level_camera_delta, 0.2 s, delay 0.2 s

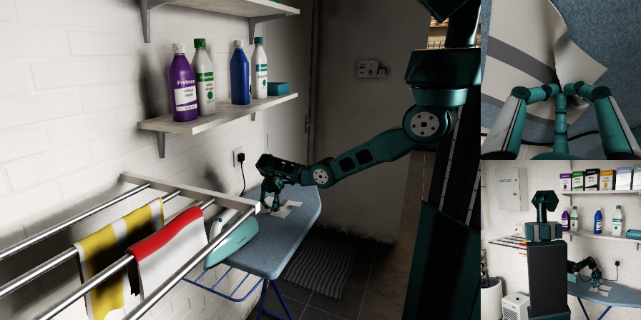R 119 640 1194, 0 100 0, -48 0 -88, 7, tips 0 -12 149, 12 7 149, -8 4 148. Camera 1533, -1 33 95, 100 4 0

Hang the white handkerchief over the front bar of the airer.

R500500498499500500493t500503499i496498499m503498499
